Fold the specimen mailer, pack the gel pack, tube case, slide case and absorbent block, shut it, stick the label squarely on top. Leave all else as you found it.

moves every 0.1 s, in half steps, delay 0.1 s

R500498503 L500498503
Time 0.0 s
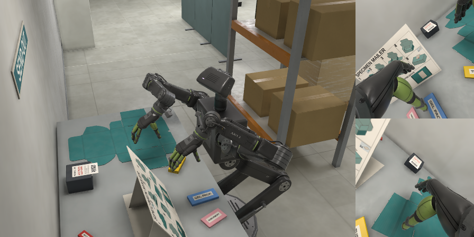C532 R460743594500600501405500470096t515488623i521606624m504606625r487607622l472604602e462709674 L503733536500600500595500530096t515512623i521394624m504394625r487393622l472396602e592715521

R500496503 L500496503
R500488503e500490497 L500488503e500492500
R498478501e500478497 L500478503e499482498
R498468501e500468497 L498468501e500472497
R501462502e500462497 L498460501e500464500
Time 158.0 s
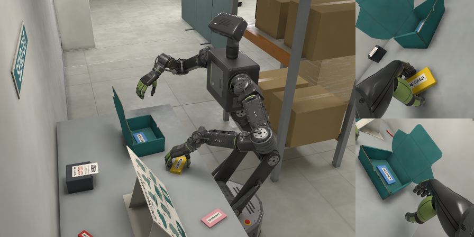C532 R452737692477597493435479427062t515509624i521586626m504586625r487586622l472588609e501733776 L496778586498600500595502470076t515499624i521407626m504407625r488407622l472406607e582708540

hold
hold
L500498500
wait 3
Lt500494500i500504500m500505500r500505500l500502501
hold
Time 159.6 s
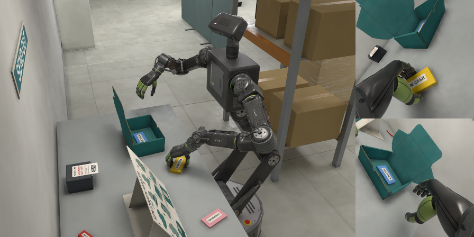C532 R452737692477597493435479427062t515509624i521586626m504586625r487586622l472588609e501733776 L496778586498600501596502470055t515488624i521417626m504420625r488420622l472417609e582708540

Lt500496500i500505500m500505500r500505500l500505500
Lt500501500i500505500m500499500r499500500l500504500
L498476501i500506500m500499500r500499500l500505500
L495434504500498500500i500506500l500505500
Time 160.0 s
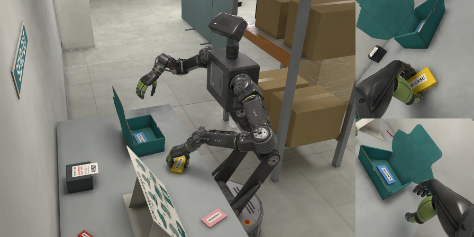C532 R452737692477597493435479427062t515509624i521586626m504586625r487586622l472588609e501733776 L496778586498600501596502470050t515488624i521423626m504423626r488423622l472423609e582708540

L485408516500492500500t501494500i500502500m500502500r500501500l500503500
L465408533500484500500t501486499i500503499m500504499
L450420546499478498500t502480498i500506499m500505499r500502500
L441428551497476500500t501483498i499509498r500503499
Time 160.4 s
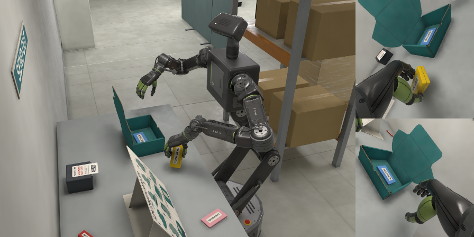C532 R452737692477597493435479427062t515509624i521586626m504586625r487586622l472588609e501733776 L492761589498600501597502477048t515487624i521424626m504424625r487423622l472427609e578706539

L436434555498476501500t501484498i499512498m500506499l500502500e386520521
L436442560500474500500i499514497e377514532
L436460570500474500500r500501500e373516546
L437482577500474500500t501484498e375520560
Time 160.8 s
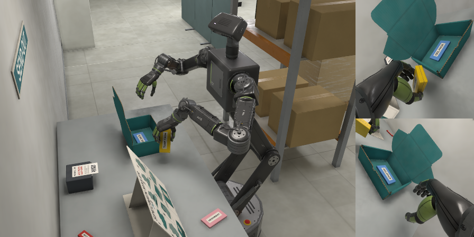C532 R452737692477597493435479427062t515509624i521586626m504586625r487586622l472588609e501733776 L478747601498600500600502496046t515485624i521423626m504425625r487426621l472428609e554711544

L440500583500474500500e382522572
L441508585498474501500e392520583
L440512586498474501500e402516589
L440514586501476502500
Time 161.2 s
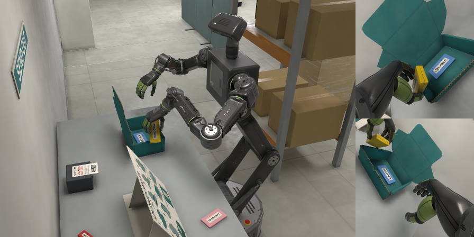C532 R452737692477597493435479427062t515509624i521586626m504586625r487586622l472588609e502733776 L464746619499600499599501516046t515485625i521424625m503426625r488426621l472429609e528715559

L444514582501476502500
L449514573500478500500
L463508553498484501500
L485502523
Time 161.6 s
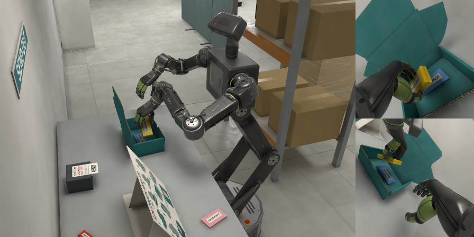C532 R452738692477597493435479427062t515509624i521586626m504586625r487586622l472588609e502732776 L451750637499600499594501533046t515486625i521424625m504426625r488426621l472429609e512718580

hold
hold
hold
L503498500
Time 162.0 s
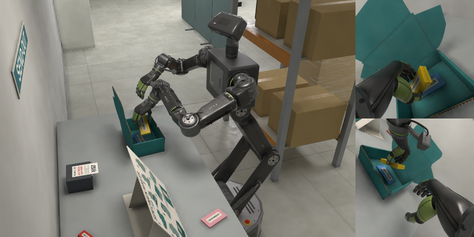C532 R452737692477597493435479427062t515509624i521586626m504586625r487586622l472588609e502732776 L448750640498600498593502536046t515486625i521424625m504426625r488426621l472429609e510718583

L501502502
L493524498
L486548496
L486562496e508522501
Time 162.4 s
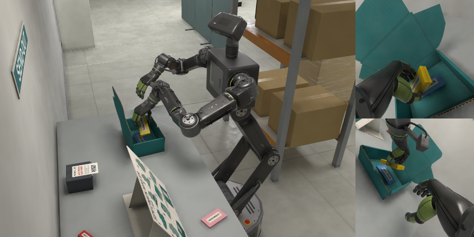C532 R452737692477597493435479427062t515509624i521586626m504586625r487586622l472588609e502732776 L448753640498600498593502536046t515486625i521424625m504426625r488426621l472429609e510719584

L490562498
L495556497501500502500
L499548498t501482497i499511498m501503500r500501500
L500540497
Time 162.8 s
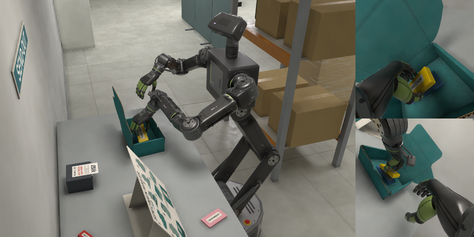C532 R452737692477597493435479427062t515509624i521586626m504586625r487586622l472588609e502733776 L445766640498600498593502536046t515486625i521424625m504426624r488426621l472429609e512724585

L503530497502500499500i500504500m500503500l500501500
L506530498t501495499i500499501m500498501r500497501l500497501
Lt500506500i501488502m500490501r500490501l500491501
Lt500513501i501481502m500485502r500486500l500483500
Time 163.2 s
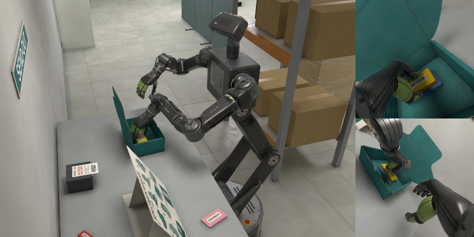C532 R453737692477597493435479427062t515509624i521586626m504586625r487586622l472588609e502733776 L444769639495600499593505536034t515480624i520432624m504429624r488427621l472428610e513726585

Lt500514500i501479502m500484502r500489500l501487499
Lt500510500i501477501m500485501r500494500
L505526496i500486500m500492500l500497499
Lt500501500m500498500
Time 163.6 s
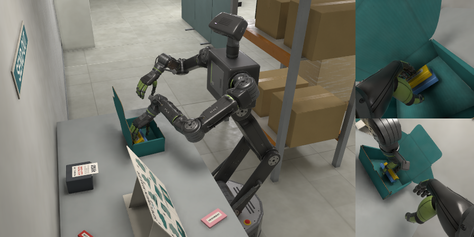C532 R452738692477597493435479427062t515509624i521586626m504586625r487586622l472588609e502733776 L444771639496600499593504536068t515493624i521410625m504409625r487413622l473413609e513727585

Li500499500m500500501
Lt500498500i500502500m500502500
Lt500498500i500504500m500504500
Li500505500m500505500
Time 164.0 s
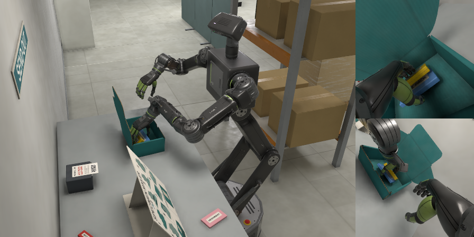C532 R452737692477597493435479427062t515509624i521586626m504586625r487586622l472588609e502733776 L444773639498600499593502536074t515495624i521405625m504407625r487412622l472410609e513728585

Li500505500m500505500
Lt500506500i500497500m500497500r500492500l500493498
L510496502t500507500i500496501
L514492504t499507500i500496501m500495500
